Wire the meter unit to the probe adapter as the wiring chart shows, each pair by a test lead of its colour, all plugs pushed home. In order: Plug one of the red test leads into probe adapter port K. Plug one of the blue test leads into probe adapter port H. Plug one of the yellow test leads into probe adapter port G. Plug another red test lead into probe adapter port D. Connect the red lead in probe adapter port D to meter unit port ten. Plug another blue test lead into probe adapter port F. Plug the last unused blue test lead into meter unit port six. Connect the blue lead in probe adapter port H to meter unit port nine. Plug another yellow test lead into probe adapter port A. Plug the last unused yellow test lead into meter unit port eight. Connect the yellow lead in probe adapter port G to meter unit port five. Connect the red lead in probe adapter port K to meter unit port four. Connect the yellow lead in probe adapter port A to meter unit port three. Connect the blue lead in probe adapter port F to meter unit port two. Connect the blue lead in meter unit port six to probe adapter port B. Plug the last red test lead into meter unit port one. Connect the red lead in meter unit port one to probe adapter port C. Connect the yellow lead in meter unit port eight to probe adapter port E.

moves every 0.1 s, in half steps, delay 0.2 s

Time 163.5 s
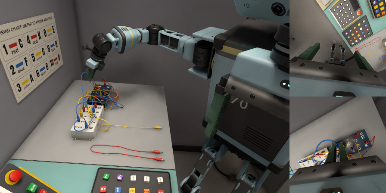C532 R431614461454588514528499596011e519554498 L538545287499600500437500578110e605524268

R510560496502502513500
R520540497502502507500
R527524498501500504500
R520510500
hold
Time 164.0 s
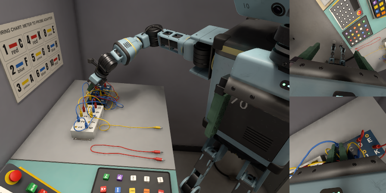C532 R433627461446582517530500595011e519554498 L538545287499600500437500578110e605524268

hold
hold
R500502497499502499500
R501506499
R501510499
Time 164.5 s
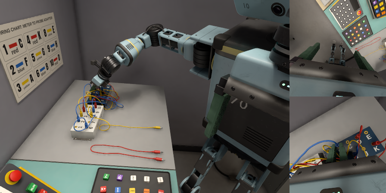C532 R435628461446582517530500595011e519554498 L538545287499600500437500578110e605524268

R501514499
R500516500
R500522500
R501530499
R503536497
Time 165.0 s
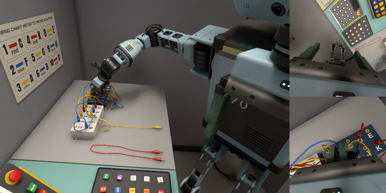C532 R435631461446582517530500595011e518554498 L538545287499600500437500578110e605524268

R504532499
hold
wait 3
R501512499
R500504500500498494510
R500502500499498496506
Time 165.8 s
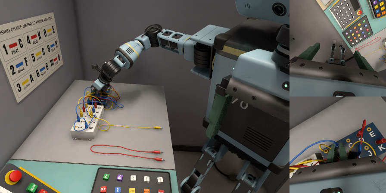C532 R435633461445581517530500595011e518555497 L538545287499600500437499578110e605525268

R500502500499500499500
hold
hold
hold
R501498499499500499505
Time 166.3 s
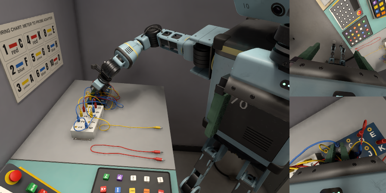C532 R435633461446583517530500596017e518555497 L538545287499600500437500578110e605524268

R508474494498500493500
R518448490497500489500
R532426478494498480500
R545416468491498472500
R553422454490498468500
